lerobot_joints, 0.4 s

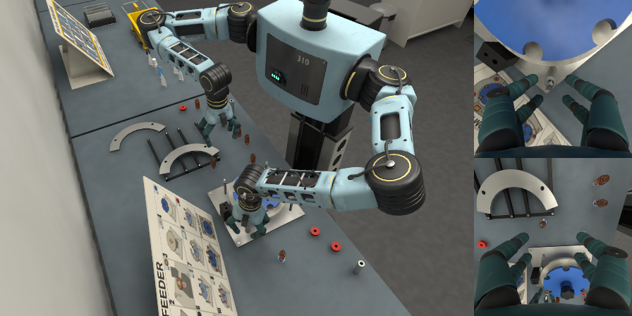R joints 84 53 -95 144 -100 88 112, 281 -134 1002, 0 0 -100, -94 34 -1, 69, tips 18 -43 131, 19 43 131, -19 43 131, -19 -43 131. L joints 94 38 -119 110 84 -61 10, 417 125 913, 1 -5 -100, -47 88 -5, 39, tips 18 26 131, 19 -30 131, -19 -24 131, -19 23 130. Torso joints 776. Base. Camera 749 446 1753, -45 -48 -76, -72 70 -2
{"right_j1.pos": 84.2, "right_j2.pos": 52.6, "right_j3.pos": -95.0, "right_j4.pos": 144.0, "right_j5.pos": -100.3, "right_j6.pos": 87.5, "right_j7.pos": 111.6, "right_grip.pos": 62, "right_thumb_x.pos": 18.4, "right_thumb_y.pos": -43.1, "right_thumb_z.pos": 130.8, "right_index_x.pos": 18.6, "right_index_y.pos": 42.5, "right_index_z.pos": 130.8, "right_middle_x.pos": -18.6, "right_middle_y.pos": 43.1, "right_middle_z.pos": 131.3, "right_ring_x.pos": -18.6, "right_ring_y.pos": -43.3, "right_ring_z.pos": 130.9, "left_j1.pos": 94.4, "left_j2.pos": 38.3, "left_j3.pos": -118.9, "left_j4.pos": 110.0, "left_j5.pos": 84.0, "left_j6.pos": -61.4, "left_j7.pos": 10.4, "left_grip.pos": 35, "left_thumb_x.pos": 18.3, "left_thumb_y.pos": 25.8, "left_thumb_z.pos": 130.9, "left_index_x.pos": 18.6, "left_index_y.pos": -29.6, "left_index_z.pos": 130.9, "left_middle_x.pos": -18.6, "left_middle_y.pos": -23.6, "left_middle_z.pos": 130.7, "left_ring_x.pos": -18.6, "left_ring_y.pos": 23.0, "left_ring_z.pos": 130.3, "t1.pos": 776.4, "forward.pos": 0.0, "left.pos": 0.0, "turn_left.pos": 0.0}

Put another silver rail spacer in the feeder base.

{"right_j1.pos": 84.2, "right_j2.pos": 52.6, "right_j3.pos": -95.0, "right_j4.pos": 144.0, "right_j5.pos": -100.3, "right_j6.pos": 87.5, "right_j7.pos": 111.6, "right_grip.pos": 62, "right_thumb_x.pos": 18.4, "right_thumb_y.pos": -43.1, "right_thumb_z.pos": 130.8, "right_index_x.pos": 18.6, "right_index_y.pos": 42.8, "right_index_z.pos": 130.8, "right_middle_x.pos": -18.6, "right_middle_y.pos": 43.9, "right_middle_z.pos": 131.0, "right_ring_x.pos": -18.6, "right_ring_y.pos": -43.6, "right_ring_z.pos": 131.2, "left_j1.pos": 95.3, "left_j2.pos": 39.0, "left_j3.pos": -118.5, "left_j4.pos": 110.8, "left_j5.pos": 84.6, "left_j6.pos": -62.1, "left_j7.pos": 10.2, "left_grip.pos": 33, "left_thumb_x.pos": 18.3, "left_thumb_y.pos": 26.3, "left_thumb_z.pos": 130.9, "left_index_x.pos": 18.6, "left_index_y.pos": -26.2, "left_index_z.pos": 130.9, "left_middle_x.pos": -18.6, "left_middle_y.pos": -25.7, "left_middle_z.pos": 130.7, "left_ring_x.pos": -18.6, "left_ring_y.pos": 25.2, "left_ring_z.pos": 130.8, "t1.pos": 776.4, "forward.pos": 0.1, "left.pos": -0.1, "turn_left.pos": 0.0}
